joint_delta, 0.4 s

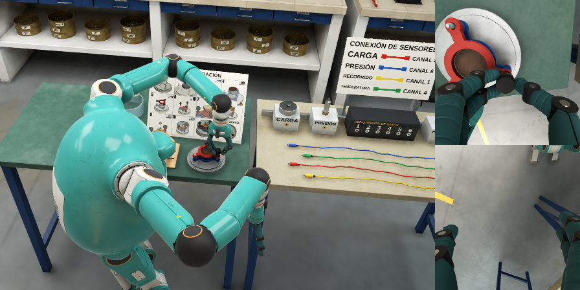R joints 65 111 -54 130 107 -81 -52, 296 -383 162, 0 0 -100, 0 100 0, 126, tips 0 -75 146, 12 74 147, -12 74 147. L joints 88 45 -73 107 -91 88 38, 407 71 84, 0 0 -100, 75 -66 0, 16, tips 0 17 145, 12 -18 147, -12 -15 147. Torso joints 485. Base. Camera -185 -1083 1260, 34 67 -66, 91 -42 4

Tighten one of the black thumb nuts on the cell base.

R500498500498499499500500i500500500m500500500 L499499500497500499089485t500494498i500509497m500505498 B500500500
